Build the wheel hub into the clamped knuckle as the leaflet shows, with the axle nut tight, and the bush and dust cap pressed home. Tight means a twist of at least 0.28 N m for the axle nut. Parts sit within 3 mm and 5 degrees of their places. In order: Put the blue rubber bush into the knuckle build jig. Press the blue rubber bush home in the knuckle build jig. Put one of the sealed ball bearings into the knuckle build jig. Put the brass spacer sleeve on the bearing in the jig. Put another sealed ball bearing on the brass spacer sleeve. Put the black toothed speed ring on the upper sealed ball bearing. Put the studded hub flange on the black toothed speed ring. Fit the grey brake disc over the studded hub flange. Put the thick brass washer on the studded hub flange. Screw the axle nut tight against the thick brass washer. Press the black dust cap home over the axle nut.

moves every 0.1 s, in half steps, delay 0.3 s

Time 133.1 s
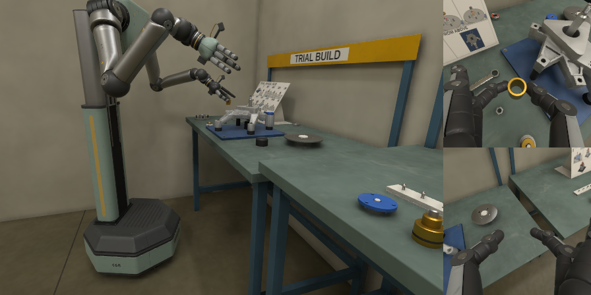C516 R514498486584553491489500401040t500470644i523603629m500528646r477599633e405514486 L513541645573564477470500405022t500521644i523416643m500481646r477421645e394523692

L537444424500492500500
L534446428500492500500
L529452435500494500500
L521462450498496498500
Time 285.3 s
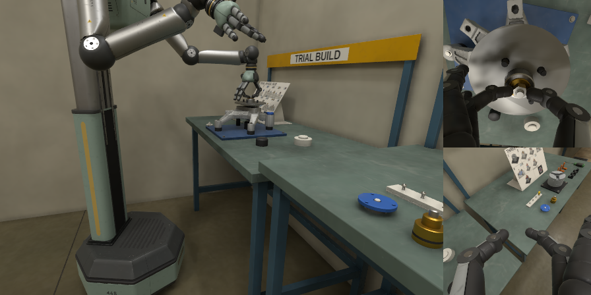C516 R527478441574553460452500412025t500478645i523600631m500521647r477602629e410491448 L541536604500600500592500538018t500522629i523421644m500487631r477419644e459481605

Lt500510501i500484490m500481499r500485490
Lt500511504i500485490m500485499r500487490
Lt500510508i500490493m500490504
Lt500508509i500494495m500494507r500493494
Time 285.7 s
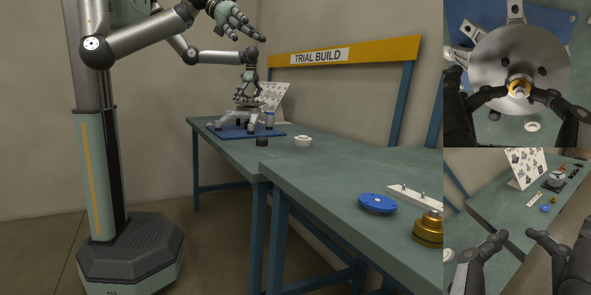C516 R527478441574553460452500412025t500478645i523600631m500521647r477602629e409491448 L541536604500600500592500538039t500530629i523409638m500474631r477408638e459481605

Lt500504505
L498498502t500500501i500498498r500494495
L498500502t500498498r500495495
L498504502t500498498
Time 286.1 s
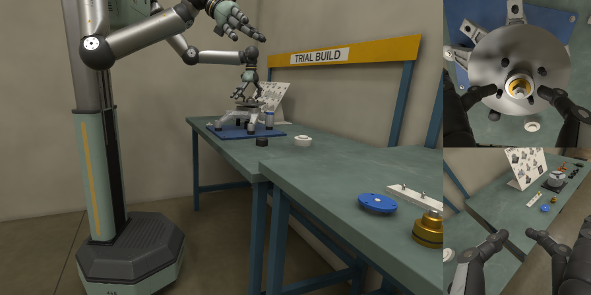C516 R527478441574553460452500412025t500478645i523600631m500521647r477602629e409491448 L541536604500600500592500538060t500541637i523401632m500463636r477403634e459481605

L498508502r500496497
L498508502i500496497r500498498
L496508501r500496496
L496508499i500498498r500498498
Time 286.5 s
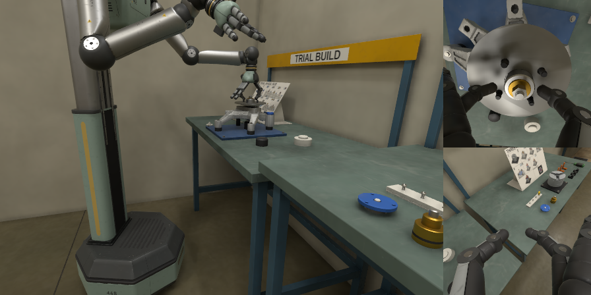C516 R527478441574553460452500412025t500478645i523600631m500521647r477602629e409491448 L541537604500600500592500538058t500539636i523400631m500463637r477401632e459481606

L498508500
L498506502t500499498m500502498
Lt500495493m500506493
L496502501t500492494m500509494
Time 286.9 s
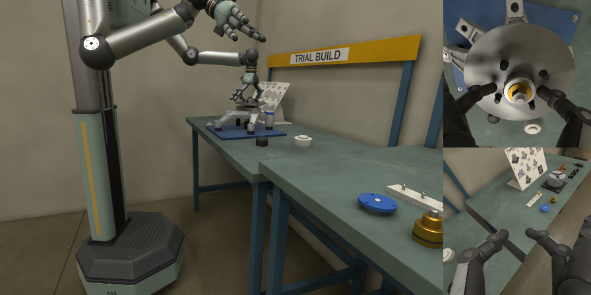C516 R527478441574553460452500412025t500478645i523600631m500521647r477602629e409491448 L541540604500600500592500538058t500538636i523397629m500463637r477397629e459481607

Lt500491496m500505496
Lt500503504m500504499
Lt500504504m500501500
Lt500500502i500502502m500505498r500502502
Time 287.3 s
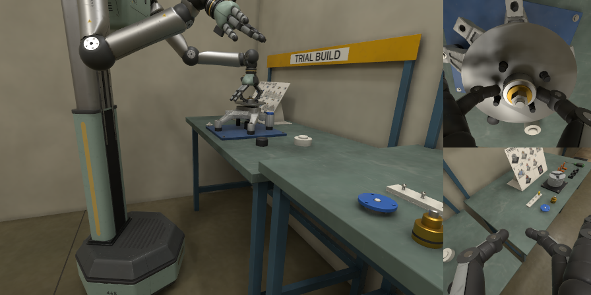C516 R527478441574553460452500412025t500478645i523600631m500521647r477602629e409491448 L541540604500600500592500538046t500534630i523397629m500470631r477397629e459481608

Lt500493498i500506505m500512496r500506505
Lt500487495i500506505m500517493r500506505
Lt500487495i500506505m500515494r500506505
Lt500487493i500506505m500515494r500506505
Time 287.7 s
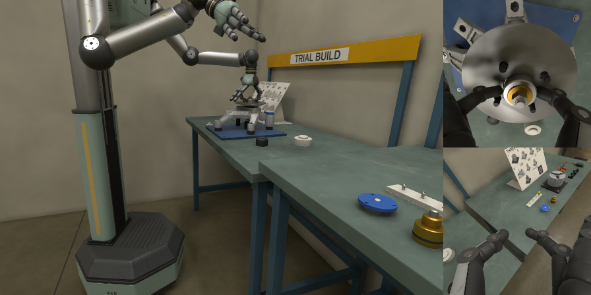C516 R527478441574553460452500412025t500478645i523600631m500521647r477602629e409491448 L540540604500600500592500538043t500535633i523399630m500475630r477399631e459481608

Li500506505m500516494r500506505
Lt500488494i500507505r500507505
hold
L498494500
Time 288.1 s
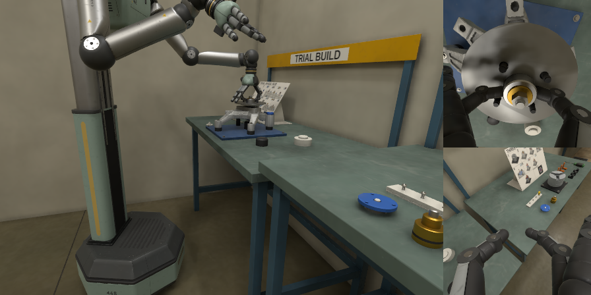C516 R527478441574553460452500412025t500478645i523600631m500521647r477602629e409491448 L541541604500600500592500538041t500534632i523406636m500475629r477406636e459481608

Li500503502r500504502
hold
Li500503502r500504502
Li500501501r500506503
L498494500502498498500
L498494500502494498500i500500499r500506503
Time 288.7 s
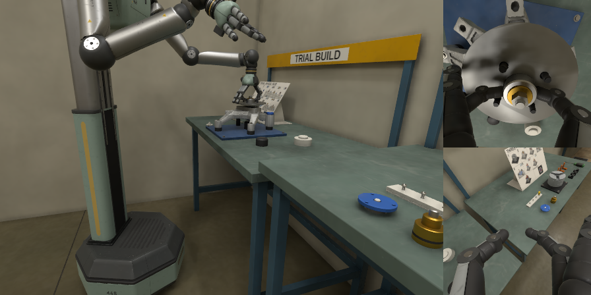C516 R527478441574553460452500412025t500478645i523600631m500521647r477602629e409491448 L541541604499600500592501538041t500534631i523412641m500476629r477413641e459481608

L498494500500492498500
L498494500500490498500i500499499r500507504
L498494500500490498500
L498496500500490498500
L498496500500490498500
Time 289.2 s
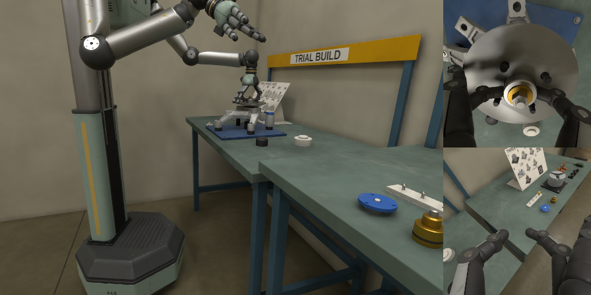C516 R527478441574553460452500412025t500478645i523600631m500521647r477602629e409491448 L540540604499600500591501542040t500534631i523414642m500476630r477414641e459481608

hold
hold
L498496500502494498500
L498496500502492498500
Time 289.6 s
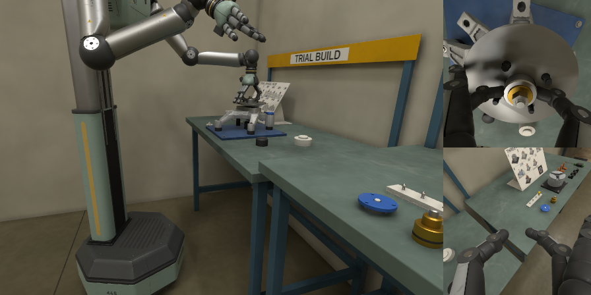C516 R527478441574553460452500412025t500478645i523600631m500521647r477602629e409491448 L540540604499600500588501547040t500534631i523414642m500476630r477415642e458482607

L498496500500490498500
L498496500500488498500
Lt500488495m500516492r500505502
L498496502
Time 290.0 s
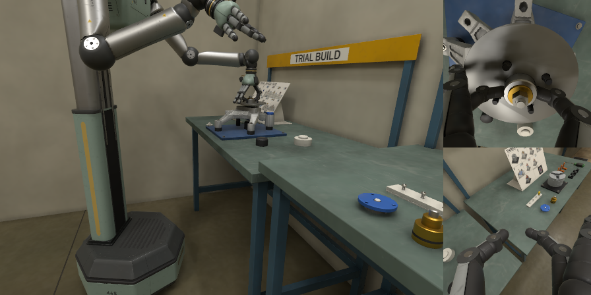C516 R527478441574553460452500412025t500478645i523600631m500521647r477602629e409491448 L541540604499600500587501549040t500534631i523414642m500476630r477415642e458482607

hold
Lr500507504
R496500499t500499500m500501500 Lt500491497i500496498m500512495r500505503
R488512496500502500500t500496500m500505500 L498494502t500497499i500499500m500504498r500502501
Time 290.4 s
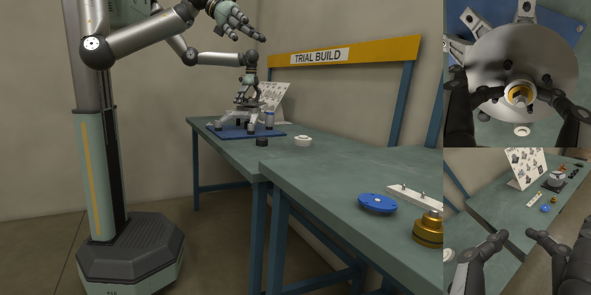C516 R527478441574553460452500412025t500478645i523600631m500521647r477602629e409491448 L541540604499600500585501552040t500534631i523414642m500476630r477415641e458482607

R477526491500506500500t500492500m500508500 Lt500500501m500500501r500500499
R462544483502510502500t500489500m500510500 L498492502t500501501m500499500r500501500
R451562475502512502500t500488500m500511500 L498492500t500501501r500501500
R445572472502514502500t500488500m500512500 L498492500t500501502m500500499
R444576470501514504500t500488500m500511500 L498490502t500504505i500497498m500498499r500498499
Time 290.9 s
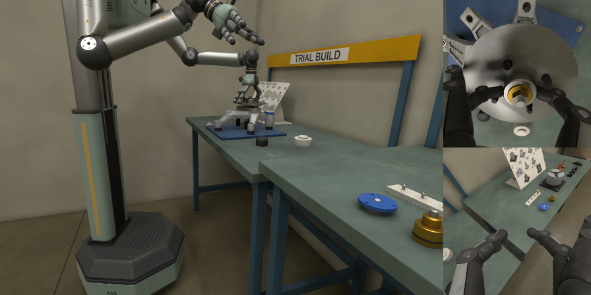C516 R524483440573553458450500413035t500473645i523600631m500526647r477602629e404490445 L541540604500600500585500553043t500535632i523414642m500474631r477414641e458482607

R444578470503514505500e444506510 L496478501t500505506i500492495m500493501r500493497
R444580470503514505500e443506514 L496464501500502500500t500502503i500487491m500491504r500491495
R444578470502514502500e443504516 L496454499505508497500t500499499i500490493m500493504r500489493
R442578470502512502500e443504520 L496454499511516495500t500497497i500489491m500497503r500490492
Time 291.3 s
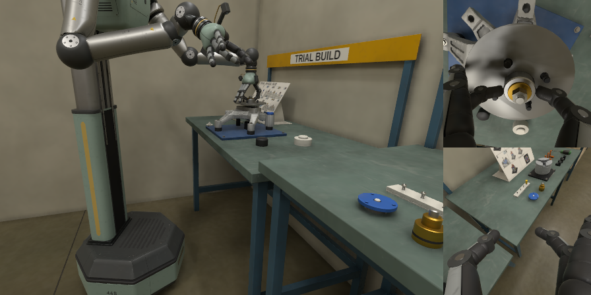C516 R513499433567556452442500419061t500460645i523600631m500539647r477602629e391491446 L541538604500600500585500553048t500538635i523415642m500473630r477414641e458482605

R443580472502512502500e447502521 L498468500515524494500t500497496r500492493
R446580470502512502500e455502520 L500480500515530492500i500493494
R449582475502512502500e465502519 L501488504517530492500i500493494r500498498
R451584477501514504500e475504521 L505486507518530490500i500496496r500495496e491510521
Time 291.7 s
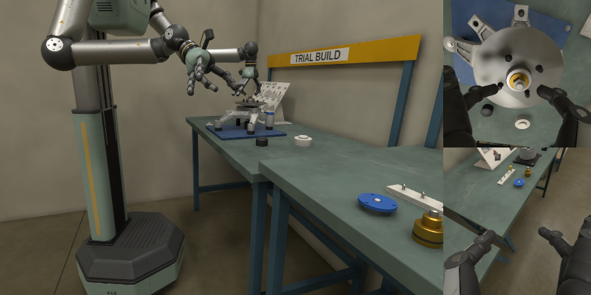C516 R501517427561559447434501425067t500457645i523600631m500541647r477602629e378492450 L541529604503600505589495545055t500538636i523403634m500465634r477401633e458482600

R456586480501516504500e490510525 L509484509516530490500i500498498e490508527
R464588483503518505500e506516531 L510486512516530490500e496504530
R479588493503518505500e524520534 L514482512516530490500e501500535
R492582499501516504500e536522533 L518482513515530492500r500498498e501498538
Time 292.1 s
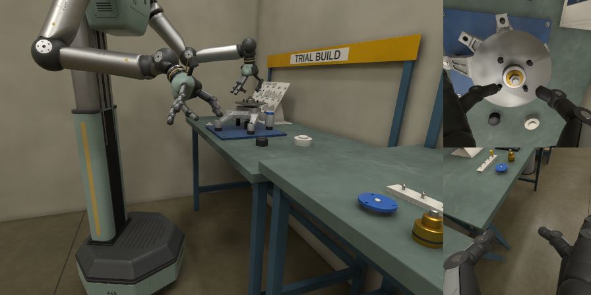C516 R490535421554561443427501432067t500456645i523600631m500541647r477602629e371492455 L542526604512598516596484522053t500536633i523398630m500465635r477402633e456484604

R498564502502512502500e533518527 L522478517518530490500
R497542504502508502500 L524478519518530490500
R498520502 L527474520516530490500r500498498
L531472523516530490500e512480556
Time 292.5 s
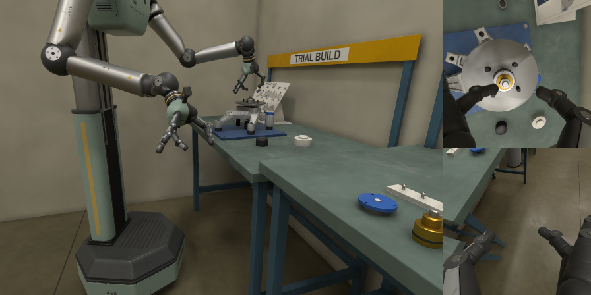C516 R486554418545564438419500441067t500456645i523600631m500541647r477602629e377496461 L546522607523594524597477498054t500537633i523398629m500465635r477399630e456484612

L533472525516530490500e513474562
L535470525516530490500r500497497e517464565
R498498502 L533472525516530490500
L527476522516530490500
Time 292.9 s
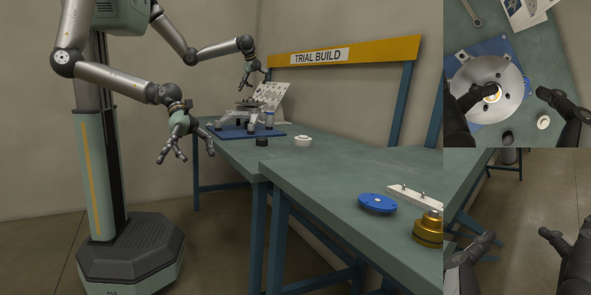C516 R486558419543564437418500443067t500456645i523600631m500541647r477602629e378497462 L553517611536589529592472473054t500537633i523398629m500465635r477399631e459480623

L522480519516530490500
L518478517516530490500
L516480516516530490500
L514480516516530490500
